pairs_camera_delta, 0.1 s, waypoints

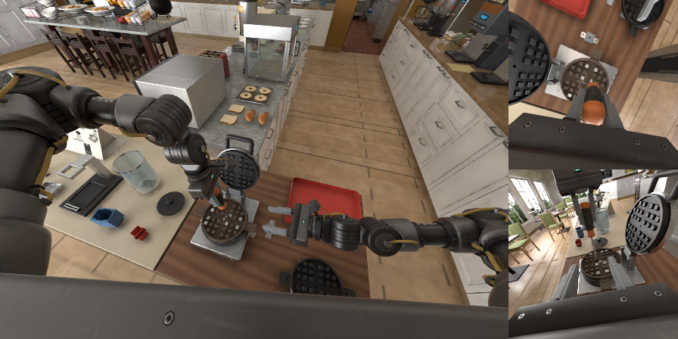R 49 155 536, -91 -5 41, 31 -74 60, 54. L -117 92 546, 21 67 71, -16 74 -66, 29. Base. Camera 1611, 0 -63 -78

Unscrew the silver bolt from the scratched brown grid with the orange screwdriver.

R: position x=+0 y=-1 z=-1 rotation rx=+0.0 ry=-0.2 rz=+0.1 | L: position x=-3 y=-4 z=+6 rotation rx=+4.5 ry=+2.7 rz=+14.5 grip=-29 | base forward=+0 left=+0 turn_left=+0.1
